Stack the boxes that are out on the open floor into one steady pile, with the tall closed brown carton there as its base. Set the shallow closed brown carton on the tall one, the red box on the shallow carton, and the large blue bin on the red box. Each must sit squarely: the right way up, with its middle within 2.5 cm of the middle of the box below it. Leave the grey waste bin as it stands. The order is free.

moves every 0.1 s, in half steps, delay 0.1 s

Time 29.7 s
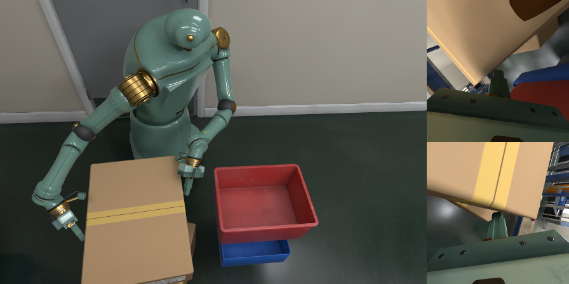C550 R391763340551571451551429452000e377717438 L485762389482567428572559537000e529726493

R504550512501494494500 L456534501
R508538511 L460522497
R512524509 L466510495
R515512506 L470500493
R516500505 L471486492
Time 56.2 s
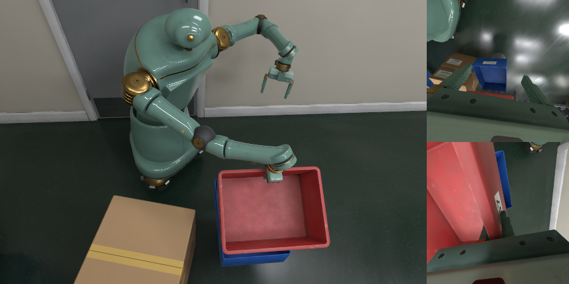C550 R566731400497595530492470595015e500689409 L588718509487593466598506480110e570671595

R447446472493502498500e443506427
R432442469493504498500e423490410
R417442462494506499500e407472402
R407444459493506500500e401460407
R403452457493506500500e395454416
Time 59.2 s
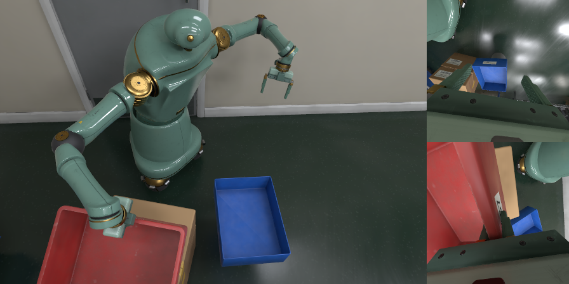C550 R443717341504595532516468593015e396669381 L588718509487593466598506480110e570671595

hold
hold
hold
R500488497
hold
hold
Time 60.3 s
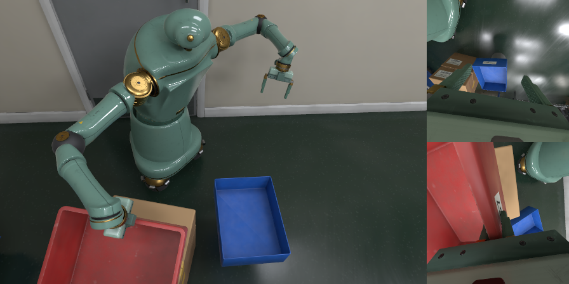C550 R443718340504595531516469594015e396670381 L588718509487593466598506480110e570671595

R500516500
R501518512490500503500
R501522524486500505500
R503528538484500505500
R506536545484500505500
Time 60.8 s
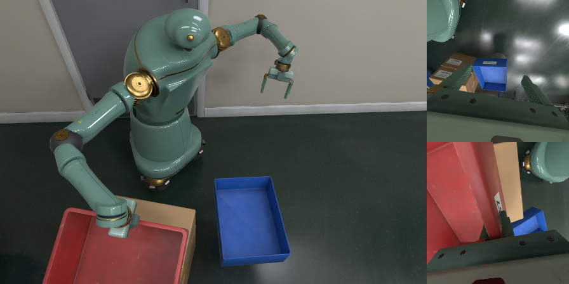C550 R444726343503596526517474595015e394669382 L588718509487593466598506480110e570671595

R507546550482498503500
R507552552481498504500
R505554551480498503500
R505552544480500503500
R505544536482500503500
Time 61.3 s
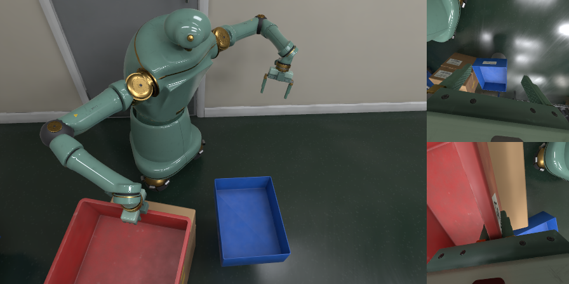C550 R446740355500600510517491598014e387664387 L588718509487593466598506480110e570671595

R504538529482500503500
R503528520485500504500
R500520517490500503500
R501512512491500502500
R500508510
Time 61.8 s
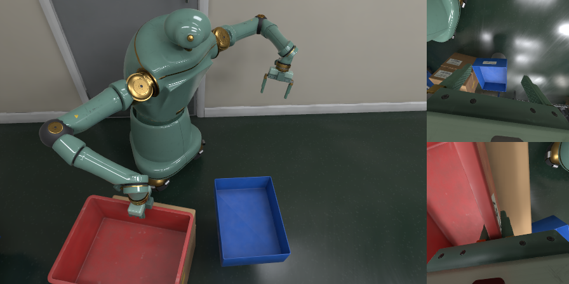C550 R447750361498600498517502599013e387664388 L588718509487593466598506480110e570671595

R499502506496500501500
hold
hold
hold
R500498500504500499540
R500494500504500499540
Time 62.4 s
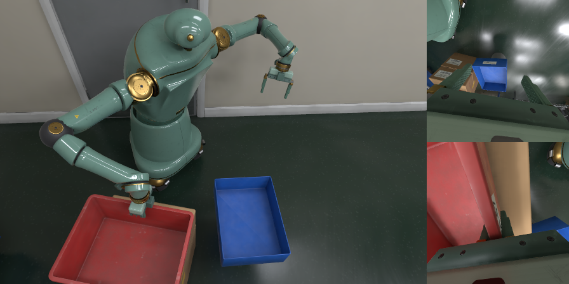C550 R447751362497600496517504598013e387664388 L588718509487593466598506480110e570671595

R499482498503500500540
R498466501500500500515
R498434501
R501406502
R512384506500504500500
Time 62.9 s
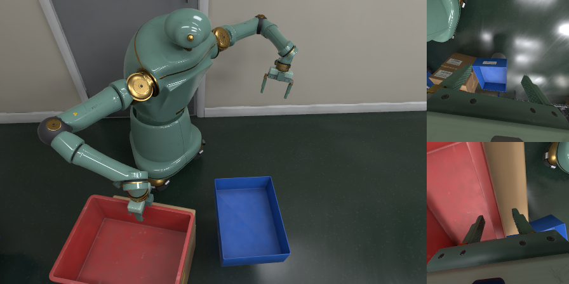C550 R447743362498600499517502599060e385662389 L588718509487593466598506480110e570671595

R531384514500508500500
R570422533500520500500
R607468547500530500500
R628496554500538500500e603602428
R632504556500540500500e625592434
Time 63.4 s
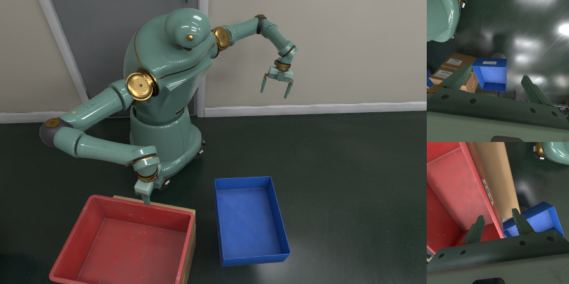C550 R461721368498600499530502595060e390665385 L588718509487593466598506480110e570671595

R633514555499542498500
R631532549500544497500
R623554541500546497500
R615570534499548496500
R608588527499550496500
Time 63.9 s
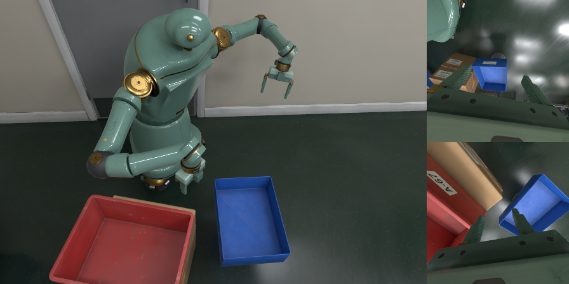C550 R494728381497600500564502577060e424684373 L588718509487593466598506480110e570671595

R594602519499548496500
R582614513499548496500e571576532
R573622508499548496500e563578541
R560630503499546496500e548576544
R540634497499542496500
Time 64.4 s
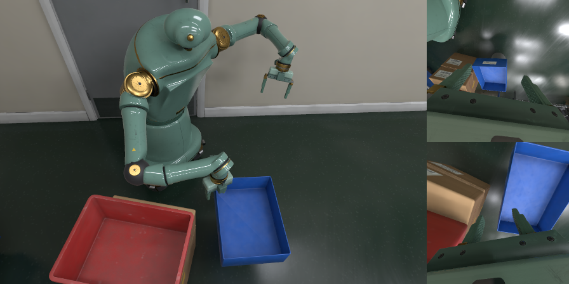C550 R519755386498600500590502543060e447702379 L588718509487593466598506480110e570671595

R521636492499538496500
R506626488498532497500
R497604490499526498500
R496576491499518498500
R495540494
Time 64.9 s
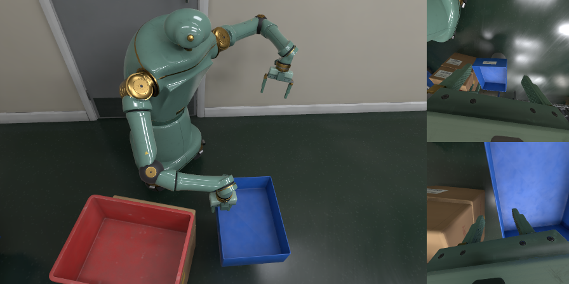C550 R525787385498600501599501513060e454716390 L588718509487593466598506480110e570671595

R495516496
hold
hold
hold
hold
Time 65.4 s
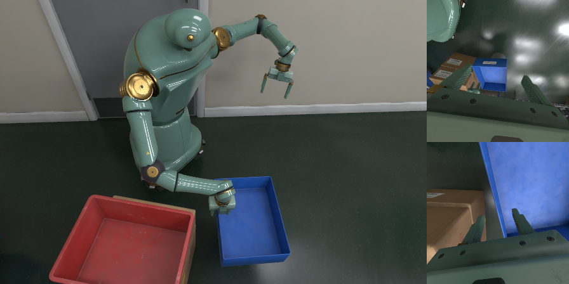C550 R524792384499600500600501509060e454718391 L588718509487593466598506480110e570671595

hold
R497500500
hold
R500500500
hold
hold
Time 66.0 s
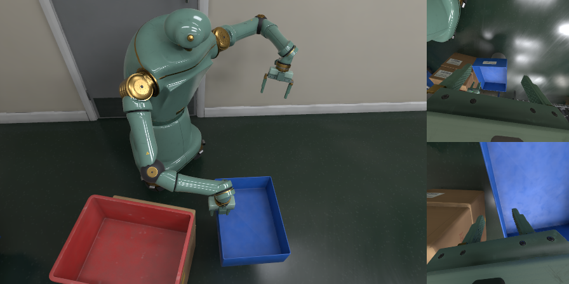C550 R524792384499600500600501509060e454718391 L588718509487593466598506480110e570671595

R498520501
R498544501
R497562502500502500500
R498566501
R498568504
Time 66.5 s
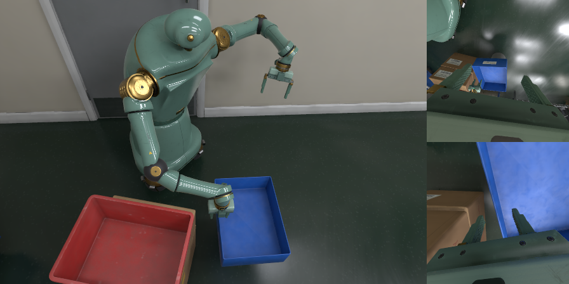C550 R524802384499600500600501508060e456720394 L588718509487593466598506480110e570671595

R498568504
R498556501
R498544501
R498524501
hold
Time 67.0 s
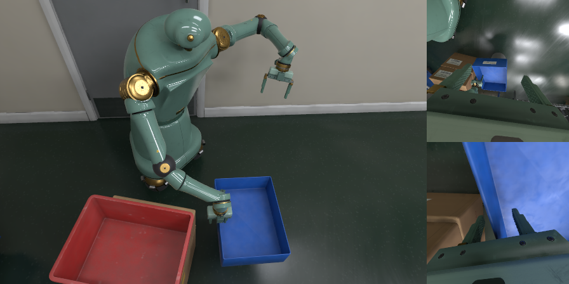C550 R523817385499600500600501508060e463725402 L588718509487593466598506480110e570671595

hold
hold
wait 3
R502498499
hold
hold
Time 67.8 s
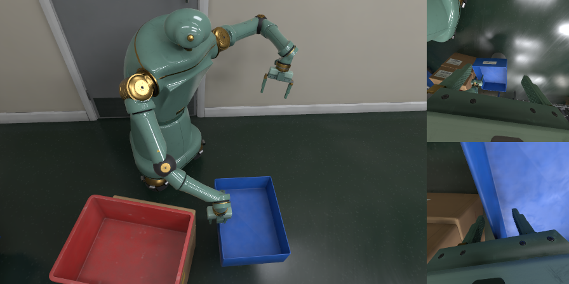C550 R523817384499600500600501508060e464725403 L588718509487593466598506480110e570671595

hold
R500500500502500499460
R500500500502500499460
R498498501500500500460
R498498501500500500480
hold
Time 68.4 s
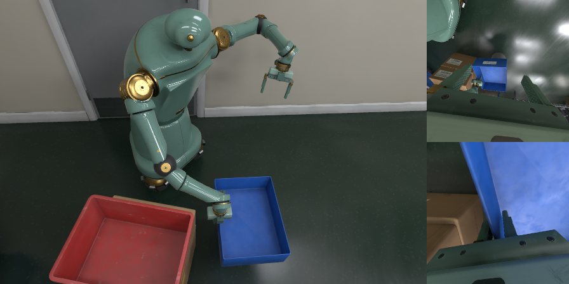C550 R523817384500600500600500508020e464725403 L588718509487593466598506480110e570671595

hold
hold
R500498500
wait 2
R500500500
R500500500498502501500
R500494500
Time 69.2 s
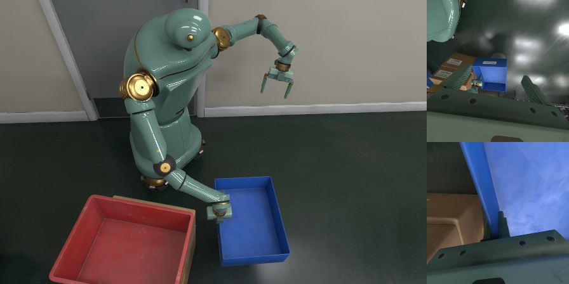C550 R523817385500600501600500509004e463725403 L588718509487593466598506480110e570671595

R503486500
R504472499
R507458500498500501500
R510444500500500500500
R511436502500500497500
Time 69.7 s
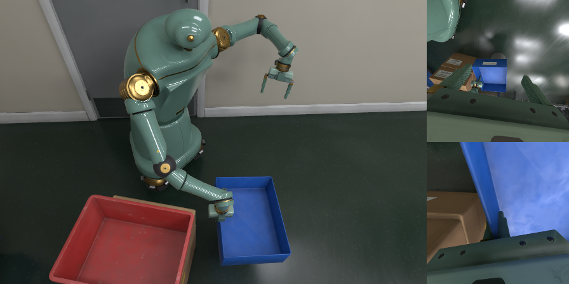C550 R524812385494600499600506508004e464724401 L588718509487593466598506480110e570671595

R509432498499500496500e477482470
R507442500e480484473 L498498501
R506460501502500493500e484490482
R504482502e488498491
R503492500501500494500e494500495
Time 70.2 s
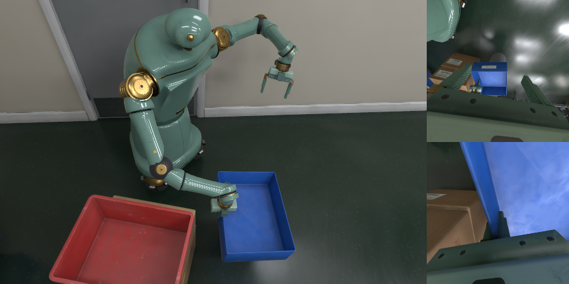C550 R525800385492600500599508508004e461720396 L588718509487593466598506480110e570671595

Re491500494
hold
hold
R501478502
R500462500
R499440498
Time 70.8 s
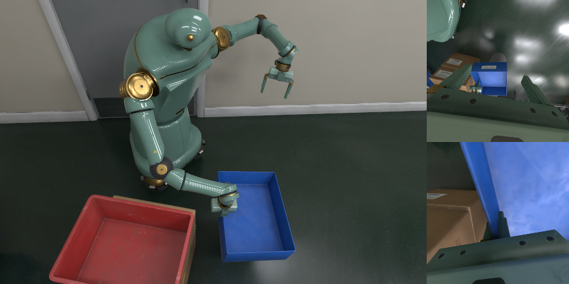C550 R525799385491600499599509508004e461720396 L588718509487593466598506480110e570671595

R495424496
R493406498500502493500
R493392498
R492386499502502493500
R492380499502502493500
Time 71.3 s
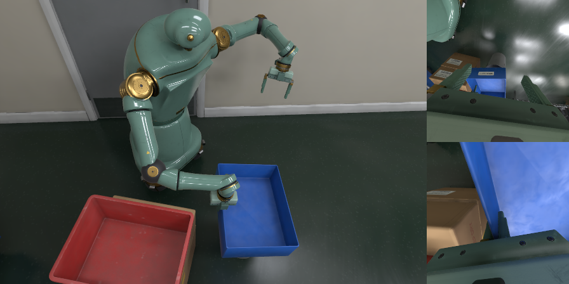C550 R523779384491600499599509507004e455714388 L588718509487593466598506480110e570671595

R490382497
R492382496500502493500
R492380496
R492380499500502493500
R492380499
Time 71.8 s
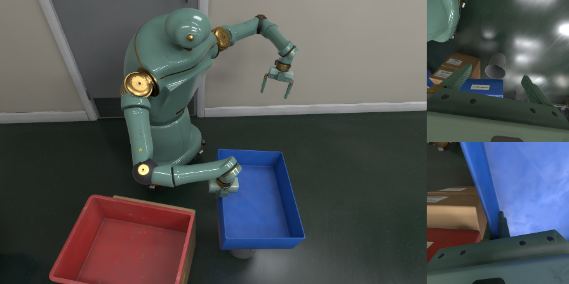C550 R520750383491600500599509505004e452699379 L588718509487593466598506480110e570671595

R490378497501502492500
R486380495
R478384491500504490500
R462390486500504493500e454416482
R446398478500504493500e435420486
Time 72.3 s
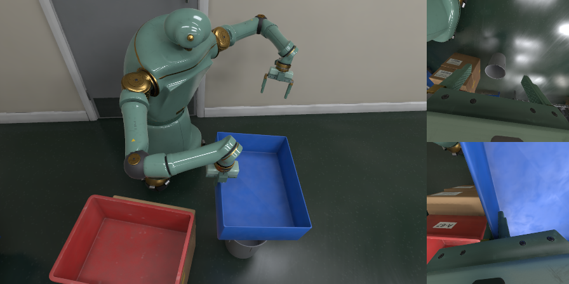C550 R516721382491600501600509504004e449679372 L588718509487593466598506480110e570671595

R428420471500506493500e417436492
R415438463e399454498
R403458457500506493500
R399472455500506493500
R396482455500508493500
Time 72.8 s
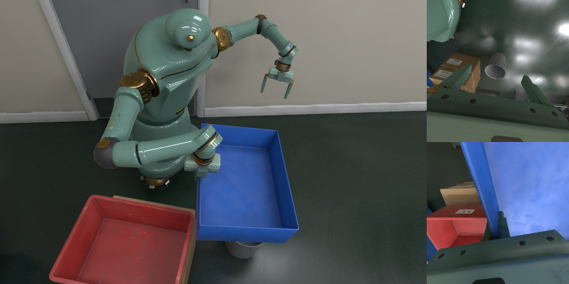C550 R497703373491600501600509501004e429663371 L588718509487593466598506480110e570671595

R396486455501506494500
R396488455501506494500
R396488455498506494500
R396490455498508494500
R394492455
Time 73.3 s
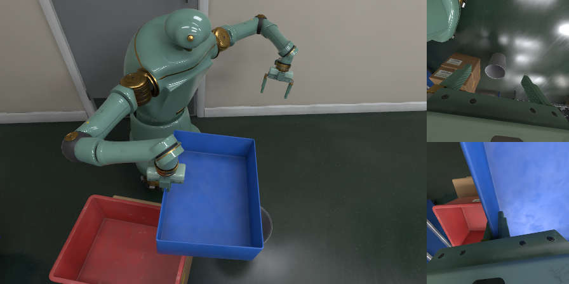C550 R470701361492600502600508497004e405664377 L588718509487593466598506480110e570671595

R395494453499506496500
R395494453498508494500
R394496455498508494500
R395496456498508494500
R395498456499506496500
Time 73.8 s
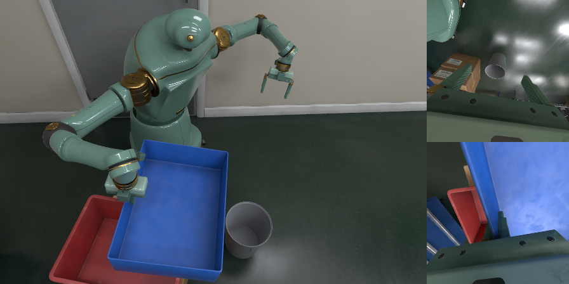C550 R442702349492600502599508492004e388666387 L588718509487593466598506480110e570671595

R396500455499508496500
R399500455
R403500457498506494500
R416504465498506494500
R434508472498506494500
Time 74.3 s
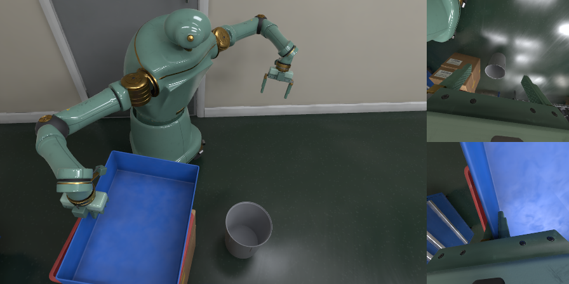C550 R418703338492600503599509489004e380666394 L588718509487593466598506480110e570671595

R460514483
R482518493
R494512499
hold
hold
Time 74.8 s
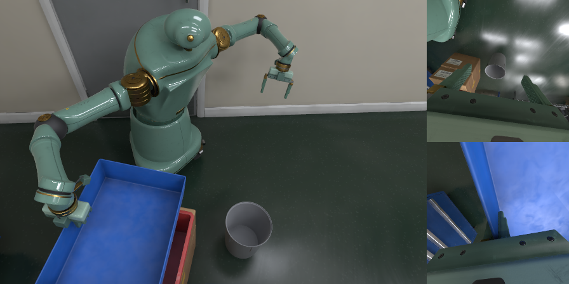C550 R406708332491600502599509486004e378667396 L588718509487593466598506480110e570671595

hold
R503492500498500491500
R503494500e497510502
R500506500497500490500
R496516498
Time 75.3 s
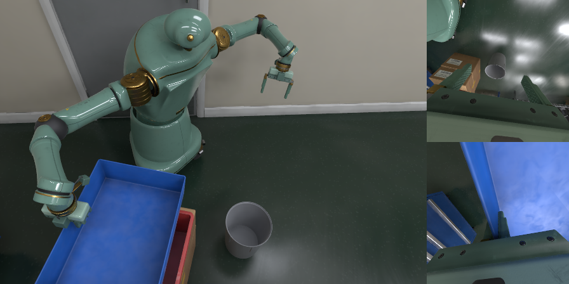C550 R406708332493600502599508486004e378667396 L588718509487593466598506480110e570671595

R494522499
R498522501
R497528502500500490500
R492532503499500486500
R492530503498502484500
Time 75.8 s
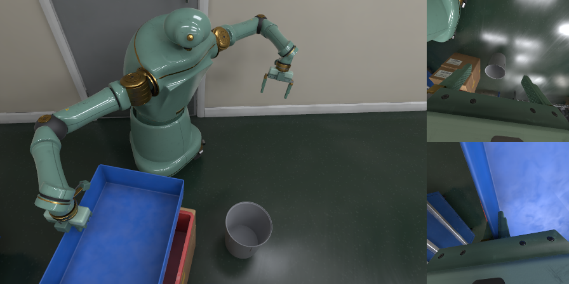C550 R405716332495600501599505486004e377669397 L588718509487593466598506480110e570671595

R494522505498502487500
R497510502
R498502501
hold
R498508501501500502500
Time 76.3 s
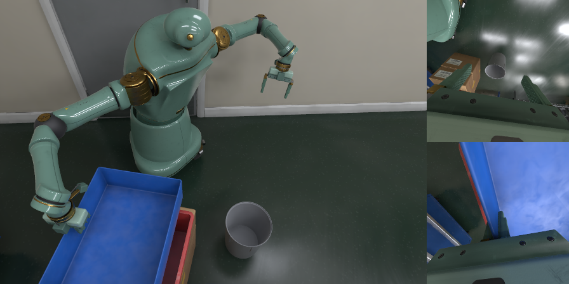C550 R404720332500600500599500485004e375670399 L588718509487593466598506480110e570671595

hold
R498502501
R498500501503500500500
hold
hold
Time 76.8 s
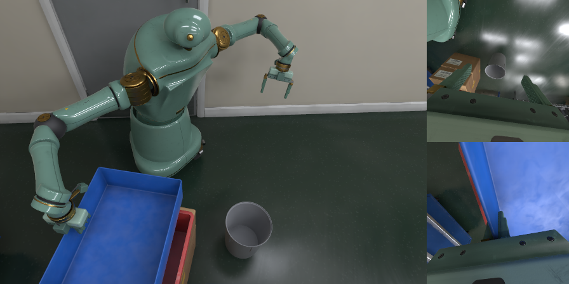C550 R404721332500600500599500485004e375670400 L588718509487593466598506480110e570671595

R500502503501500502540
R501498502501500502540
R500486500500500500540
R498468501500500500516
R498442501e505498494
R497418500
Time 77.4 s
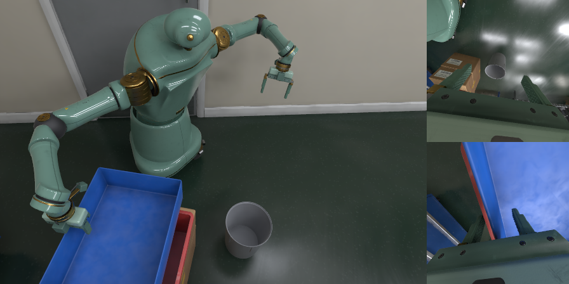C550 R404718332500600500599500485060e375669399 L588718509487593466598506480110e570671595

R487396500
R470388503
R438412507
R412446509e486470521
R414470509e484472522
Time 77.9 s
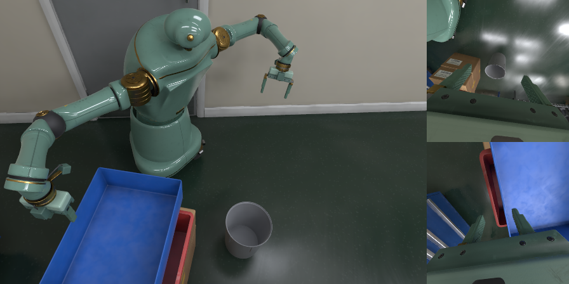C550 R398694333501600501599500485060e376665398 L588718509487593466598506480110e570671595

R436480508e489476518
R465490504
hold
hold
hold
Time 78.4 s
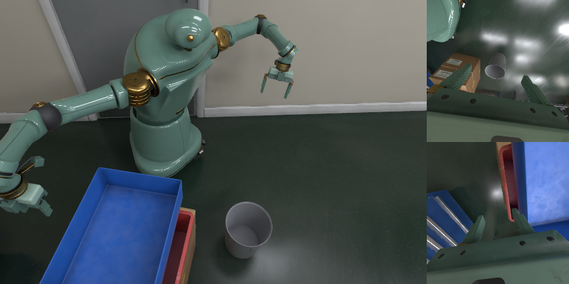C550 R384690334501600501599499486060e374660401 L588718509487593466598506480110e570671595

hold
hold
hold
hold
hold
